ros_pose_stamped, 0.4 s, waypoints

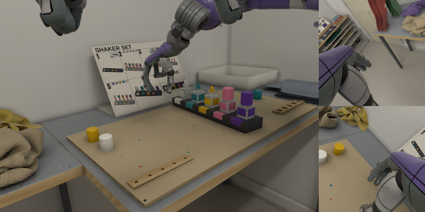R 536 -180 152, -1 0 -100, 94 -34 -1, 48, tips 15 15 124, 24 78 126, 6 78 125, -10 40 66. L 431 329 331, 0 1 -100, -94 -34 0, 96, tips 15 12 123, 21 -106 124, 4 -106 125, -13 -107 122. Base. Camera 388 512 318, 20 -93 -30, -98 -20 -5
right_pose: {position: {x: 0.5361, y: -0.1800, z: 0.1517}, orientation: {x: -0.819, y: -0.574, z: 0.006, w: 0.002}}
right_gripper: {position: 0.0481}
right_thumb: {thumb_x: 0.0151, thumb_y: 0.0152, thumb_z: 0.1244}
right_index: {index_x: 0.0239, index_y: 0.0785, index_z: 0.1256}
right_middle: {middle_x: 0.0060, middle_y: 0.0783, middle_z: 0.1253}
right_ring: {ring_x: -0.0099, ring_y: 0.0404, ring_z: 0.0658}
left_pose: {position: {x: 0.4306, y: 0.3294, z: 0.3315}, orientation: {x: -0.817, y: 0.576, z: 0.001, w: 0.003}}
left_gripper: {position: 0.0960}
left_thumb: {thumb_x: 0.0150, thumb_y: 0.0120, thumb_z: 0.1231}
left_index: {index_x: 0.0211, index_y: -0.1057, index_z: 0.1242}
left_middle: {middle_x: 0.0040, middle_y: -0.1062, middle_z: 0.1253}
left_ring: {ring_x: -0.0125, ring_y: -0.1069, ring_z: 0.1215}
base: {forward: 0.0000, left: 0.0000, turn_left: 0.000}

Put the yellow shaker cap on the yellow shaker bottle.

right_pose: {position: {x: 0.6353, y: -0.1406, z: 0.1291}, orientation: {x: -0.748, y: -0.664, z: 0.000, w: 0.002}}
right_gripper: {position: 0.0485}
right_thumb: {thumb_x: 0.0145, thumb_y: 0.0147, thumb_z: 0.1250}
right_middle: {middle_x: 0.0060, middle_y: 0.0784, middle_z: 0.1253}
right_ring: {ring_x: -0.0099, ring_y: 0.0404, ring_z: 0.0659}
left_pose: {position: {x: 0.4306, y: 0.3287, z: 0.3314}, orientation: {x: -0.817, y: 0.576, z: 0.001, w: 0.003}}
base: {forward: 0.0003, left: -0.0002, turn_left: 0.001}
